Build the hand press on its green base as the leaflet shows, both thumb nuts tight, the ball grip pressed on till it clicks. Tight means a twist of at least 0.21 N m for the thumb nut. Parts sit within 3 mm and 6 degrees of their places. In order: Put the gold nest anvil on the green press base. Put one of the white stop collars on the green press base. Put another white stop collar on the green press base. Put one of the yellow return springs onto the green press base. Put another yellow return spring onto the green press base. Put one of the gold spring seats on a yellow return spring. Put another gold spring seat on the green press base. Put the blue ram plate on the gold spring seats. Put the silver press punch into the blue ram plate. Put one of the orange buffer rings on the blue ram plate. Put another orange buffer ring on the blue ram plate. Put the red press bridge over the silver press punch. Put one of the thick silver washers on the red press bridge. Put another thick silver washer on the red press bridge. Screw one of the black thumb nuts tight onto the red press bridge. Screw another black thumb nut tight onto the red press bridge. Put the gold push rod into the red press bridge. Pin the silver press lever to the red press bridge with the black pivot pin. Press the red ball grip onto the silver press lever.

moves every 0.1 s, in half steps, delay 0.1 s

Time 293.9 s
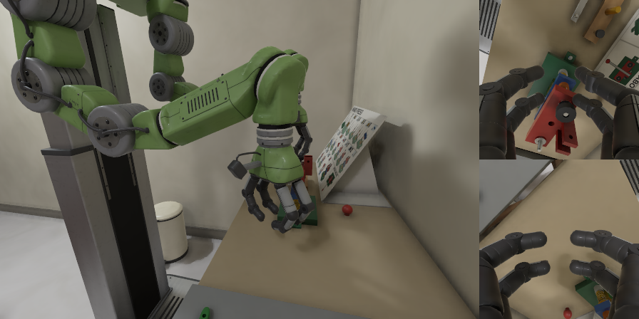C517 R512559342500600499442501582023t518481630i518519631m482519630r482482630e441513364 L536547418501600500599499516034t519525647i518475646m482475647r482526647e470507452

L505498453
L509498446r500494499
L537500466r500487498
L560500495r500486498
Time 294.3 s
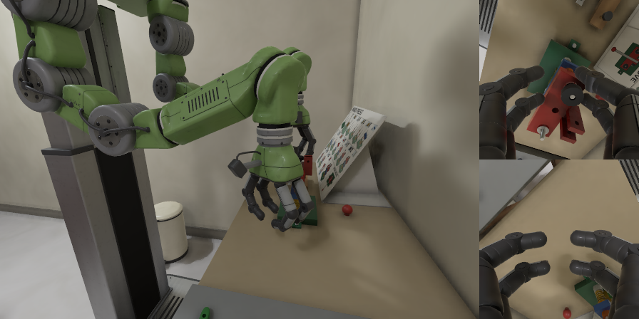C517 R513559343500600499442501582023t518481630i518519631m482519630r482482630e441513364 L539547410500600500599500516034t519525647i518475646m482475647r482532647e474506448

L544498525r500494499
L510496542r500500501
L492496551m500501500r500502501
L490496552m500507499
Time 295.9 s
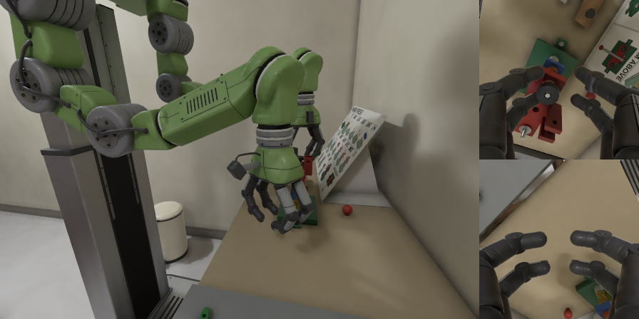C517 R513559342500600499443501582023t518481630i518519631m482519630r482482630e441513364 L545548413500600499599500516034t519525647i518475646m482469648r482523646e479506447

L464498527m500508499
L436500497
L451500473m500502499
L486500460
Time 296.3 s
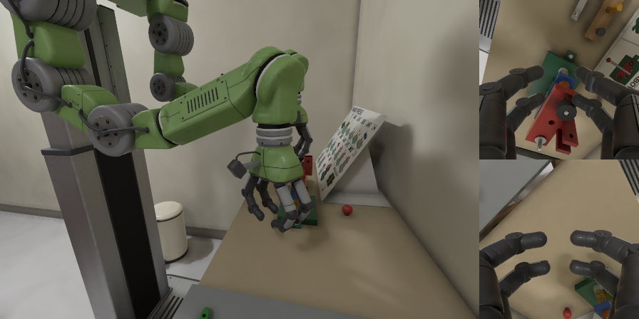C517 R513559343500600499442501582023t518481630i518519631m482519630r482482630e441513364 L537548418501600499599499516034t519525647i518475646m482476647r482526647e472507452

L502500450m500499500
L505502448r500490499
L532502470r500486498
L561498501r500487498
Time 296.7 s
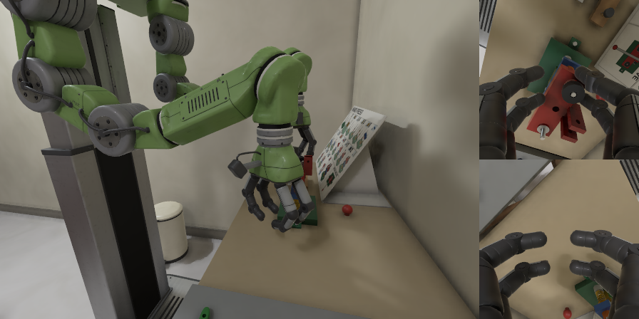C517 R513559342500600499442501582023t518481630i518519631m482519630r482482630e441513364 L539548409500600500599500516034t519525647i518475646m482475646r482530647e474507448

L545496527r500496499
L510496542r500501500
L494498550r500503501
L492498551
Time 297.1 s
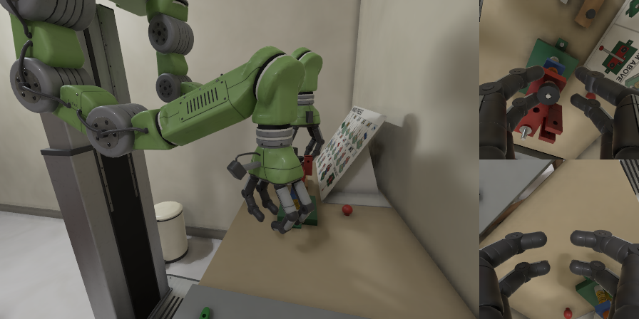C517 R513559342500600499443501582023t518481630i518519631m482519630r482482630e441513364 L545548414500600499599500516034t519525647i518475646m482469647r482523646e479506447

L463498530m500508499
L436500501m500507499
L450500476m500502500
L486498462
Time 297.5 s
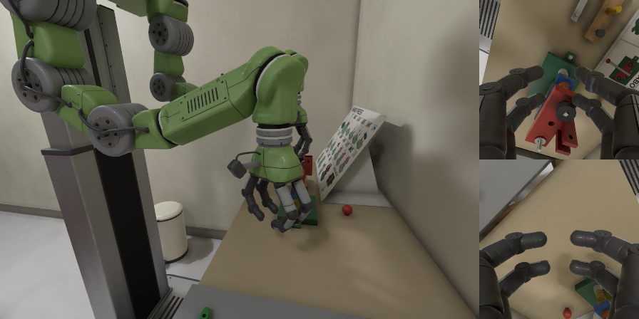C517 R513559343500600499442501582023t518481630i518519631m482519630r482482630e441513364 L537548418501600499599499516034t519525647i518475646m482476647r482525647e472508452

L503498452m500499500
L505500448
L532500466r500488498
L560500495r500486497
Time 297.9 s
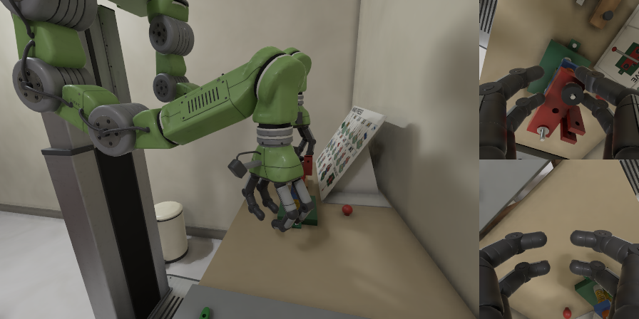C517 R513559343500600499442501582023t518481630i518519631m482519630r482482630e441513364 L539548410500600500599500516034t519525647i518475646m482475647r482532648e474507448

L546498524r500494498
L512500541r500499500
L495500552r500502501
L497500553m500506499
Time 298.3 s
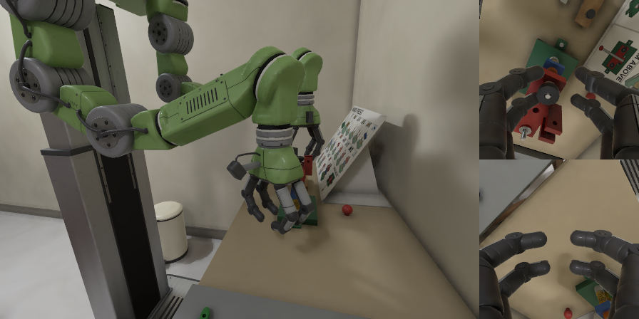C517 R513559342500600499443501582023t518481630i518519631m482519630r482482630e441513363 L545548414500600499599500516034t519525647i518475646m482469647r482523646e479506447

L502500535m500509498
Lm500508499r500501500
Lm500502500
Lm500499500
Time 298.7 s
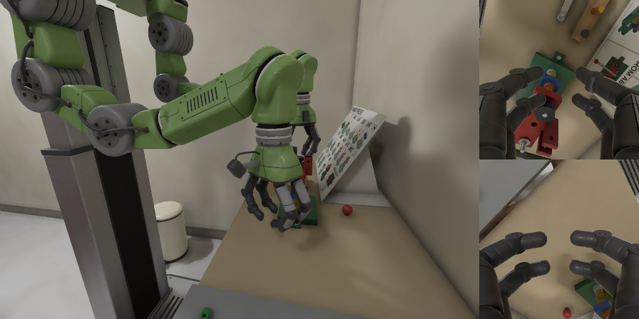C517 R513559343500600499442501582023t518481630i518519631m482519630r482482630e441513364 L546548420500600499599500516034t519525647i518475646m482477646r482524647e477507451

L497498499m500498500
hold
L477498498
L441496494
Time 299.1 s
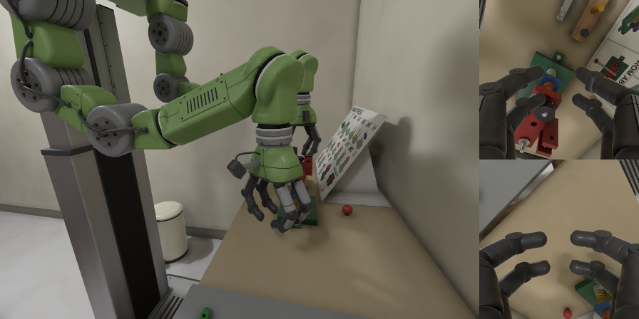C517 R513559342500600499442501582023t518481630i518519631m482519630r482482630e441513364 L545548420500600500599500516034t519525647i518475646m482475646r482525647e478507451

L436496483
L469496469
L496498457
L503500447
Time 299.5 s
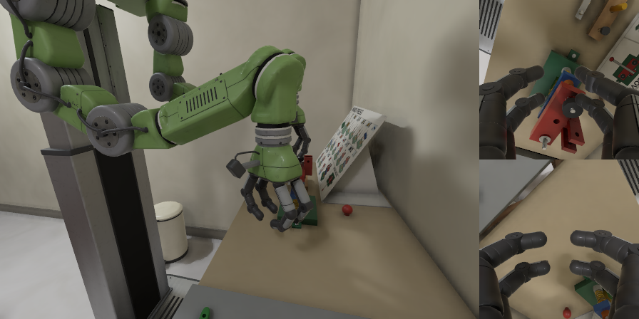C517 R512558343500600499442501582023t518481630i518519631m482519630r482482630e441513364 L537547416501600500599499516034t519525647i518475646m482475646r482532648e471508451

L519502457r500489498
L552502483r500486498
L558498513r500489498
L527496536r500498500
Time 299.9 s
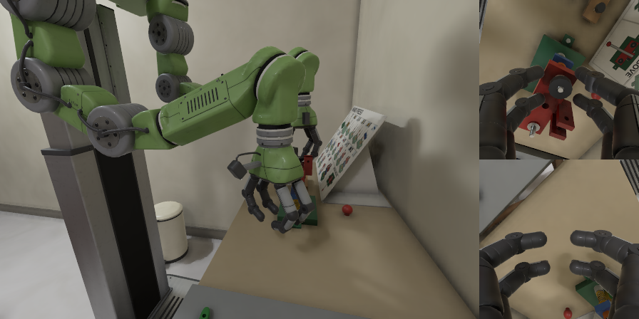C517 R513559342500600499442501582023t518481630i518519631m482519630r482482630e441513364 L544548410500600500599500516034t519525647i518475646m482475646r482524646e478507447

L499498547r500502500
L497500553m500504500r500503501
L480500541m500508499
L445502516m500510498
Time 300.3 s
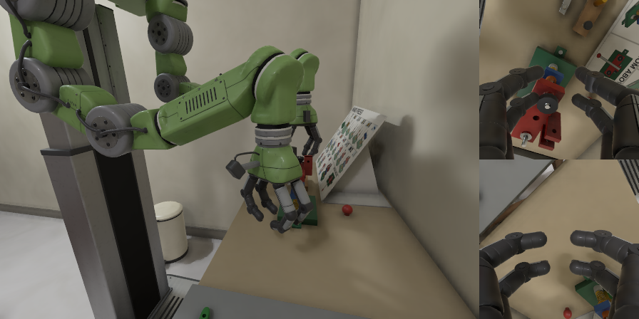C517 R512559342500600499442501582023t518481630i518519631m482519630r482482630e441513364 L545548418500600499599500516034t519525647i518475646m482469647r482525646e478507449

L438500489m500505499
L470498468m500501500
L498498456m500499501e517490480
L503498447r500497499
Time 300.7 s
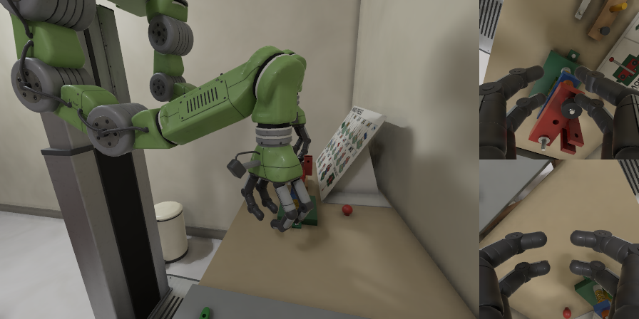C517 R512559343500600499442501582023t518481630i518519631m482519630r482482630e441513364 L538548415501600500599499517034t519525647i518475646m482476646r482532648e472508450

L518500455m500499500r500492498
L550500479r500487498
L556496510r500489498
L526496534r500498500
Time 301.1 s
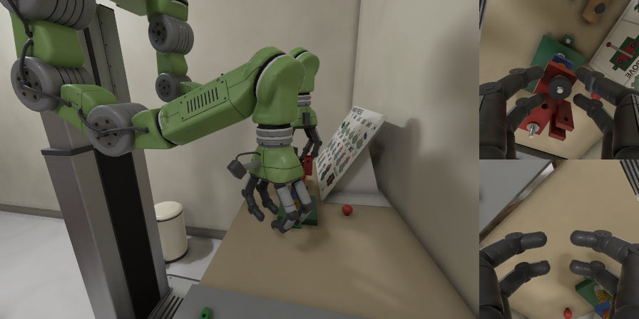C517 R513559342500600499442501582023t518481630i518519631m482519630r482482630e441513364 L546548410500600500599500516034t519525647i518475646m482475647r482523646e480505446

L498498546r500501500
L494500555
L481500543m500508499
L446500514m500509498r500501500
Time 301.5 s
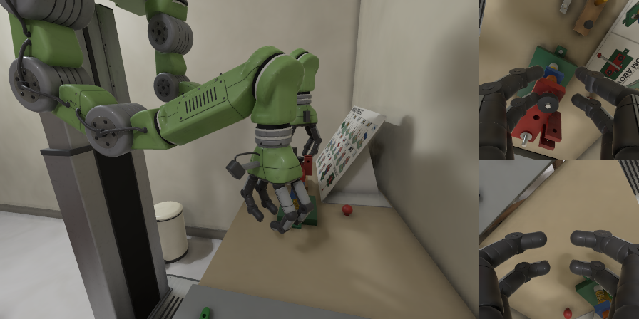C517 R512559342500600499442501582023t518481630i518519631m482519630r482482630e440513364 L544548419501600499599500516034t519525647i518475646m482472647r482524646e476506450

L441500485m500504499
L471498465m500501500
L507498470m500499500
L525496478m500499501
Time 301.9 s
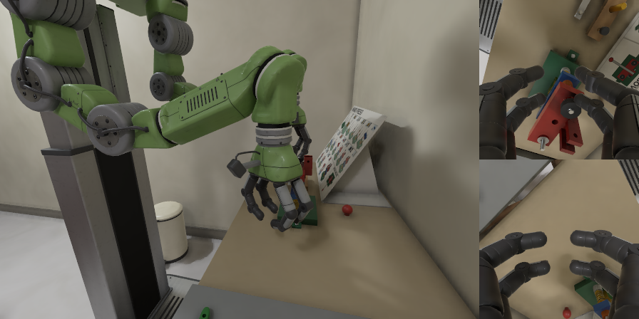C517 R513559343500600499442501582023t518481630i518519631m482519630r482482630e441513364 L538548416501600500599499517034t519525647i518475646m482476646r482529647e471508451

L521496489498480501500r500494499
L504496494500438500500r500495499
Re500502500 L489498496500428500500r500498500e496502500
L489500501500458500500r500500501
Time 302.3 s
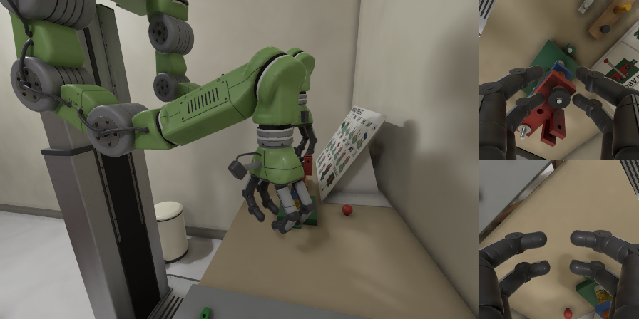C517 R513559342500600499442501582023t518481630i518519631m482519630r482482630e441513364 L541548413500600500591500542034t519525647i518475646m482475647r482525646e475507449

hold
Lr500501500
hold
hold
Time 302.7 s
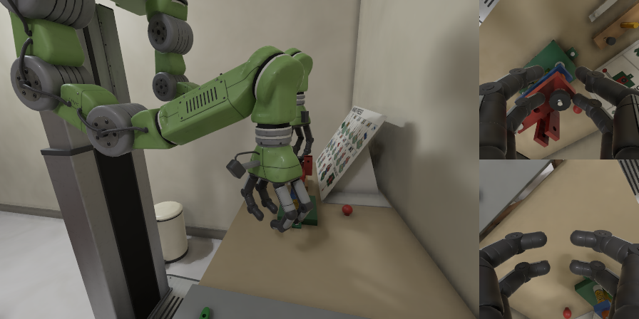C517 R512559342500600499442501582023t518481630i518519631m482519630r482482630e441513364 L540548414500600500586500551034t519525647i518475646m482475647r482525647e475507449

hold
hold
Lt500497500i500502500m500504500r500497500
Lt500491500i500508500m500509500r500492500
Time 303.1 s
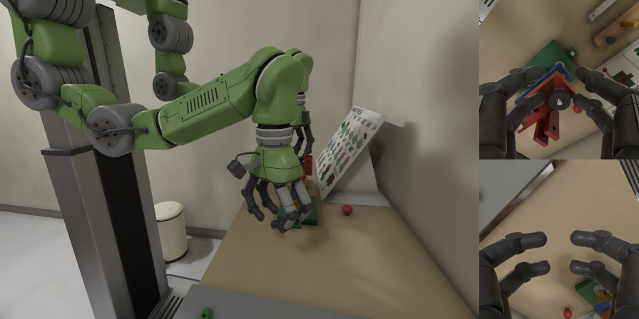C517 R513559342500600499442501582023t518481630i518519631m482519630r482482630e441513364 L540548414500600500586500551034t519525647i518475646m482475647r482525647e475507449

Lt500494500i500511500m500506500r500489500
Lt500494500i500505500m500506500r500495500
Lt500496500i500505500m500501500r500501500
Lt500494498i500506498m500510497r500491497
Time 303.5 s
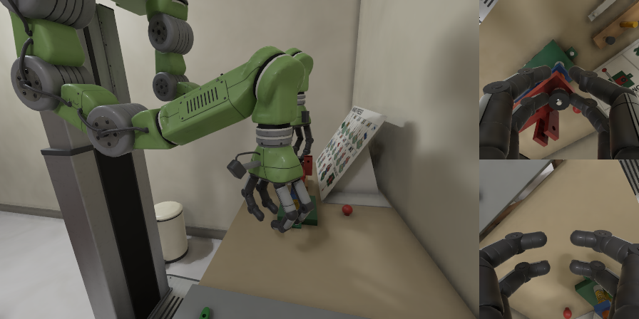C517 R513559342500600499442501582023t518481630i518519631m482519630r482482630e441513364 L540548414500600500586500551016t519516647i518484647m482481648r482520647e475507449

Lt500489495i500516493m500520492r500481492
Lt500486493i500521490m500526488r500474489
Lt500491495i500514493m500523489r500476490
Lt500496498i500507497m500521491r500478491
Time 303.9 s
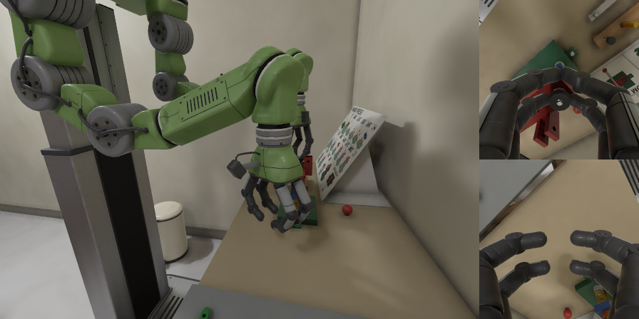C517 R513559342500600499442501582023t518481630i518519631m482519630r482482630e441513364 L540548414500600500586500551000t519508643i518495642m482483647r482519647e475507449

Li500505498m500520492r500479492
Lt500497499r500480492
Li500505498
Li500504498m500519492
Lr500481493
Li500503498m500518492
Lt500498499m500518493r500482494
Li500503499m500517493
Li500503499
Lr500482493
L501498502
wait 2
Lm500518493
Lt500497499
L503498501499522498500i500504498m500519493r500482493
L508500503499564498500
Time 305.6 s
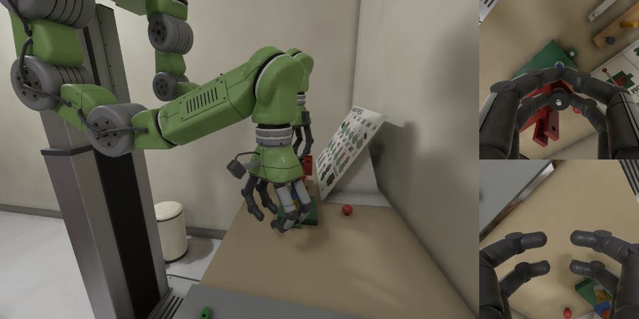C517 R513559342500600499442501582023t518481630i518519631m482519630r482482630e441513364 L540548414500600500586500551000t519508643i518495642m482482647r482519646e475507449

L511500504500572500500t500498499m500518493
L505498502500544500500i500503499m500518493r500483494
Li500502499m500518493r500484494
Lt500499499m500517493
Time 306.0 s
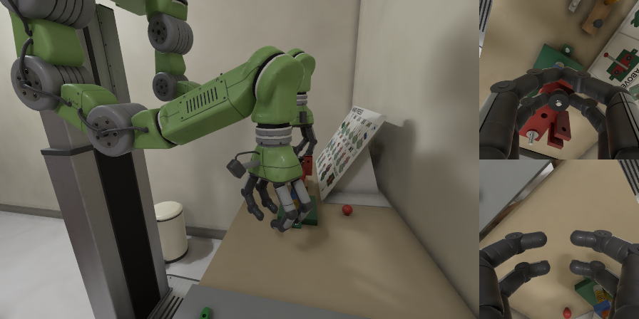C517 R513559343500600499442501582023t518481630i518519631m482519630r482482630e441513364 L542548415500600500599500517000t519508643i518495642m482482647r482518646e476505449

hold
L502498495500526500500
L508498494500568500500t500497498i500504498m500519492r500483493
L510498493498576501500t500495498i500506497m500521491r500480492
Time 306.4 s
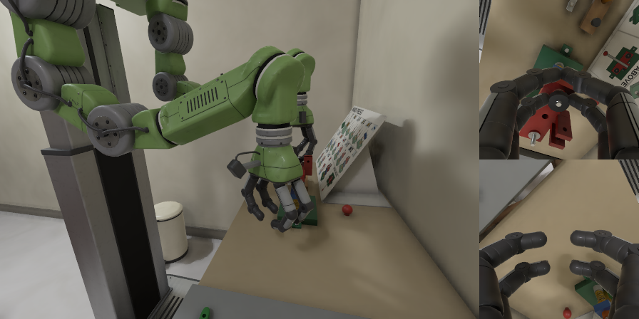C517 R513559343500600499442501582023t518481630i518519631m482519630r482482630e441513364 L542548415500600500599500510000t519508643i518495642m482482647r482518646e476505449

L503498492498546501500i500507497m500521491r500479492
Lt500494498i500508497m500523491r500478491
Li500507497
Lt500495498i500506497m500522491r500479491
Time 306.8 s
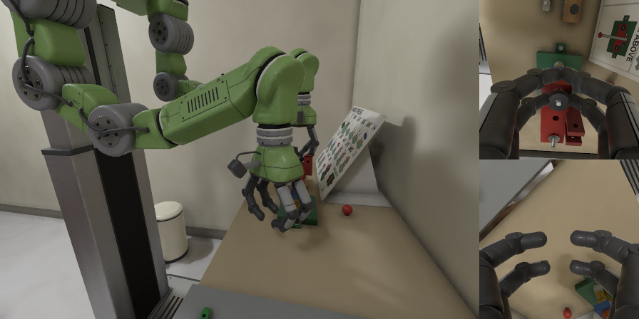C517 R513559343500600499442501582023t518481630i518519631m482519630r482482630e441513364 L544548414500600500597500476000t519507643i518496642m482482646r482518646e477503449

L500498496500526500500t500497499i500504498m500520492r500481493
L505498493500568500500t500498499i500503498m500518493r500482493
L506498490498576501500i500502499m500517493r500483494
L502500495498546501500t500499499i500502499m500516494r500484494
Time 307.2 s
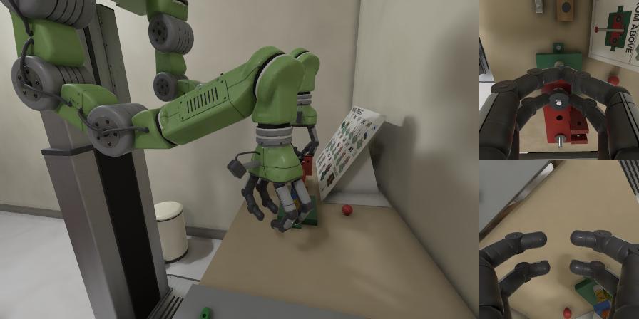C517 R513559343500600499442501582023t518481630i518519631m482519630r482482630e441513364 L545548414500600500590500457000t519508644i518495642m482482647r482519646e477502448

Li500501499r500484494
Li500502499
Lt500497498i500504498m500519492r500482493
L498498501500510500500t500496498i500506497m500521491r500479492
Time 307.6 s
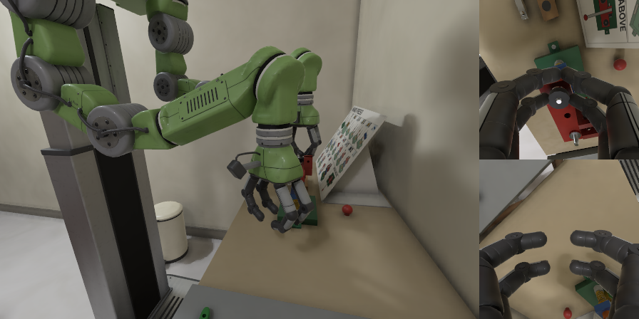C517 R513559342500600499442501582023t518481630i518519631m482519630r482482630e441513364 L545548413500600499580500440000t519508643i518495642m482482647r482519647e478501448

L499498498500526500500t500495498i500507497m500522491
L499498498500528500500i500508496m500523490r500477490
L497498499500518500500t500494497
Lt500495498i500507497r500477491
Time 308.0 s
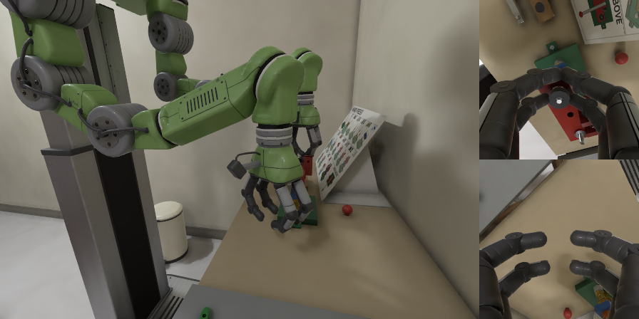C517 R513559342500600499442501582023t518481630i518519631m482519630r482482630e441513364 L545548412499600499573500431000t519507643i518495642m482482646r482520647e478500448

L500498504i500506497m500521491r500478491
Lt500496498
Lt500498499i500504499m500518493r500481493
L500496504t500506501i500494501m500508496r500490496
Lt500514503i500484504m500496499r500502499
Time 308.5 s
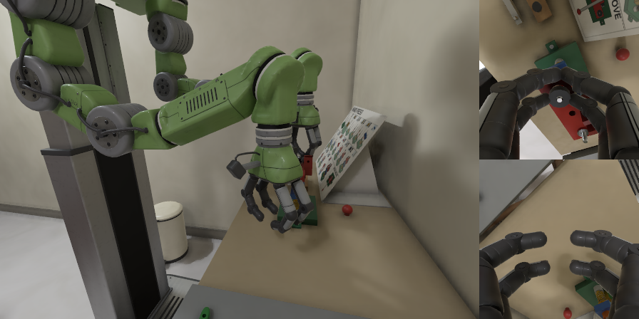C517 R512559342500600499442501582023t518481630i518519631m482519630r482482630e441513364 L545548412499600499570500429000t519508643i518495642m482483646r482519646e478500448

Lt500516503i500480504m500492500r500505500
L496498506499478498500m500492500r500505500
L491496509500442500500i500492502m500494501r500504501
L487498509500414500500i500497501m500498501
